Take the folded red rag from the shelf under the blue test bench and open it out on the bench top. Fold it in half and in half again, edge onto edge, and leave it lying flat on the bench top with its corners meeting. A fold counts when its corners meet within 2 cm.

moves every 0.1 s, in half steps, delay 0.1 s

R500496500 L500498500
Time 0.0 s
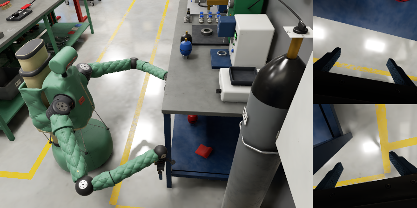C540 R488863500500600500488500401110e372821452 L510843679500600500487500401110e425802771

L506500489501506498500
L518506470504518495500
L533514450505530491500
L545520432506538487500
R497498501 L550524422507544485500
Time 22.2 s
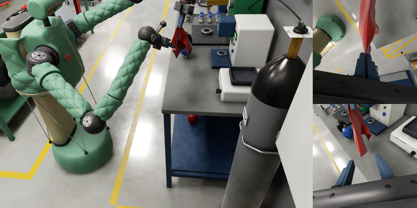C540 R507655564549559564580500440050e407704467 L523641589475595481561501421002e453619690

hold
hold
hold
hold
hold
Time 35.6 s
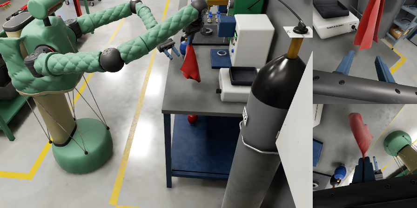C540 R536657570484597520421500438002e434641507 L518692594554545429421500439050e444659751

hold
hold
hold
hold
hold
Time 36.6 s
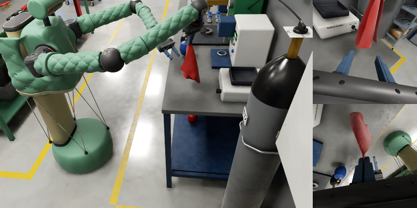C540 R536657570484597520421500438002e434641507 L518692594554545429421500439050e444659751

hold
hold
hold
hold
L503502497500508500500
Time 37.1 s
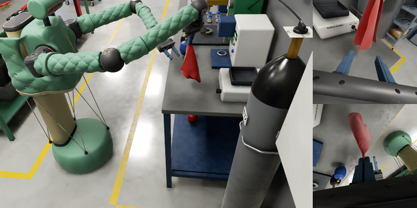C540 R536657570484597520421500438002e434641507 L518692594554545429421500439050e444659751

L508506494498516499497
L514506494494522498500
L516508495494526498500e505476485
L516508497495526496500e507492485
L514506496495524496500e514528483
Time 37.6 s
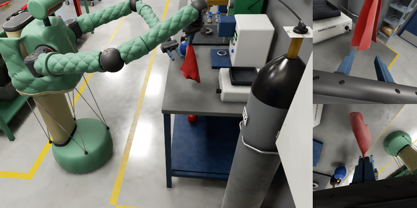C540 R536657570484597520421500438002e434641508 L522694593542542420412499453047e444655751

L514506494495522496500e516570488
L514506494495524496500e519608487
Re514510523 L516510495494528498500e519644481
L518508497492530498500e517648474
L513506498492524498500
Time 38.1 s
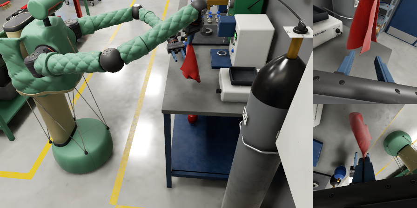C540 R536657570484597520421500438002e434641508 L527696592523537410403499474047e446670749

R495496496 L507506492495516496500
L504506476499508497500
R495496496 L501510456
L506514443
L506518443e525522443
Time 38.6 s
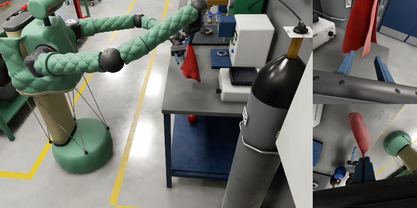C540 R535657570484597520421500438002e434641507 L529700585515535407401500485047e450686741

L505514453e523514447
L502508469e517512459
L498502487
L497496497
hold
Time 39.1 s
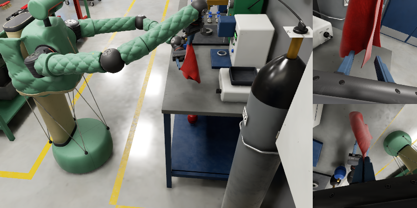C540 R536657570484597520421500438002e434641507 L531703578515535407401500484047e453686735

L498496499500500500460
L498496499500500500460
L498496499500500500460
hold
hold
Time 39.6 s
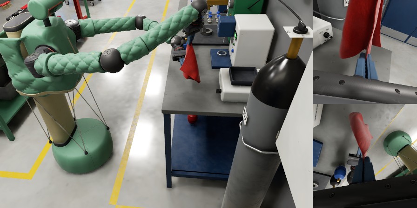C540 R536657570484597520421500438002e434641507 L531703578515535407401500484002e453686735

R496496499
hold
hold
hold
hold
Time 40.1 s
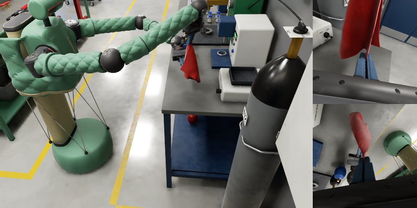C540 R536657570484597520421500438002e434641507 L531703578515535407401500484002e453686735

hold
hold
hold
hold
R506504494513502498500 L512490502516500497500
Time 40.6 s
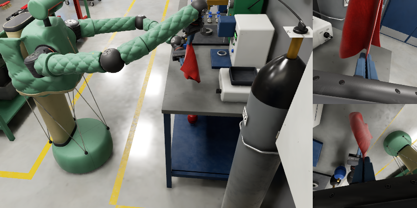C540 R536657570484597520421500438002e434641507 L531703578515535407401500484002e453686735

R518514485528502497500 L530480505532500493500
R529522474544502495500e509556490 L545468510550498489500e525384443
R537528470552502494500 L552468515561498488500e524370426
R540526469557502493500 L559458519566498485500e521368408
R537526470556502491500 L560460523566498485500e517386396
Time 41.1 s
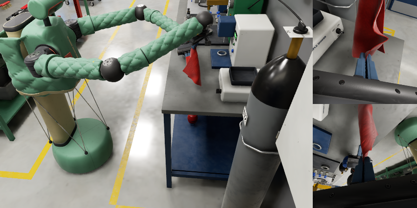C540 R543662565487586550421522443002e433651502 L541697581518564425402513486002e456664727

R538526472556504491500 L563456527566496485500e512398384
R541524471557504493500 L562454528566496485500e509412373
R539522471557502493500 L560454528566498485500e506426363
R539520471557502493500 L560454528566498485500e502442356
R538520468557502491500 L560450528566498484500e502456343
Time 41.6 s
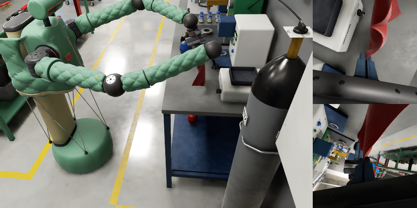C540 R554669557493551586422551463002e434670498 L558687587529591472405530497002e457635703

R534520471553502492500 L557452527564498485500e498478344
R526516479544502493500 L545458523552498487500e499496361
R515510486531502495500 L529470520538498491500
R492518498515500492500 L503496516522498490500
R471528505502498488500 L477522512507500490500
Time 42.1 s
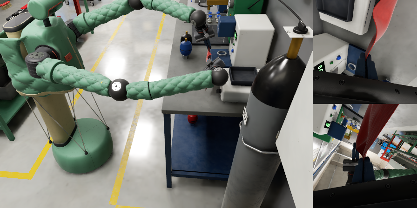C540 R562675550496515599425565487002e437682506 L570677592539591515408537511002e455624674

R451542507495496484500 L455544511499500489500
R439550508492494480500 L439554508497500489500e504508539
R428558508488492479500 L430558509497500489500e500500538
R425556510486490479500 L425554510497500489500e500500534
R421560510482488477500 L423558511497500489500e500504534
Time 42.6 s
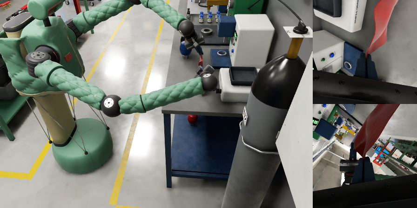C540 R548688551495523597437575479002e427697491 L557690594548586515413547511002e453619685

R421562510480488477500 L422560513499500489500e502508526
R423564511478488476500 L425562512499500489500e504512520
R424570509476488476500 L427568512497500489500e506516514
R426576508474490475500 L427572512498500487500e506516508
R429578506473490474500 L429574513499500485500e508518502
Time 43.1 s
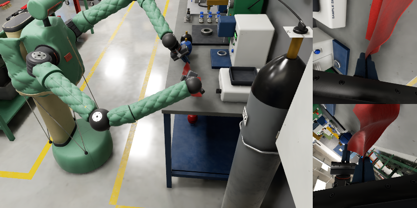C540 R529705554492541591457581459002e413707475 L538707597558580514418557510002e451616695

R430576507471490474500 L430572509499500485500e512524495
R432576508469490473500 L434572510499500485500e521550507
R439570506472494476500 L438568509498500487500e528572517
R443564507475496479500 L442566511497500489500
R455550504480496483500 L453548508499500489500
